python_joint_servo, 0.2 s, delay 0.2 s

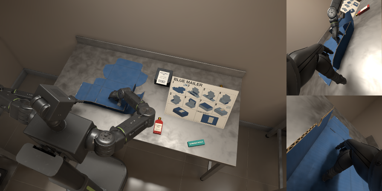R joints 63 26 -97 79 94 -36 -42, 484 -6 10, 1 0 -100, 10 100 0, 62, tips 12 -12 103, 12 89 104, 5 36 62, -8 34 55, -18 33 50. L joints 46 83 -100 142 -14 -32 74, 317 189 99, 19 -14 -97, -78 58 -23, 59, tips 13 10 103, 13 -88 104, 5 -36 62, -9 -33 56, -18 -33 50. Torso joints 781. Base. Camera -162 -494 1444, 46 19 -87, 37 -93 0
right.servo_j([1.100, 0.452, -1.694, 1.378, 1.642, -0.629, -0.737])
right.gripper.move(0.062)
right.move_thumb(0.012, -0.012, 0.103)
right.move_index(0.012, 0.089, 0.104)
right.move_middle(0.005, 0.036, 0.062)
right.move_ring(-0.008, 0.034, 0.055)
right.move_little(-0.018, 0.033, 0.050)
left.servo_j([0.810, 1.454, -1.743, 2.477, -0.246, -0.559, 1.294])
left.gripper.move(0.059)
left.move_thumb(0.013, 0.010, 0.103)
left.move_index(0.013, -0.088, 0.104)
left.move_middle(0.005, -0.036, 0.062)
left.move_ring(-0.009, -0.033, 0.056)
left.move_little(-0.018, -0.033, 0.050)
torso.move(0.781)
base.move(0.000, 0.000, 0.000)

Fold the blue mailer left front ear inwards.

right.servo_j([1.085, 0.443, -1.693, 1.354, 1.649, -0.626, -0.757])
right.gripper.move(0.059)
right.move_thumb(0.012, -0.010, 0.104)
right.move_index(0.013, 0.089, 0.104)
right.move_little(-0.018, 0.033, 0.049)
left.servo_j([0.798, 1.436, -1.744, 2.451, -0.270, -0.553, 1.313])
left.gripper.move(0.053)
left.move_thumb(0.013, 0.004, 0.104)
left.move_index(0.013, -0.084, 0.105)
left.move_ring(-0.009, -0.034, 0.056)
left.move_little(-0.018, -0.033, 0.051)
torso.move(0.780)
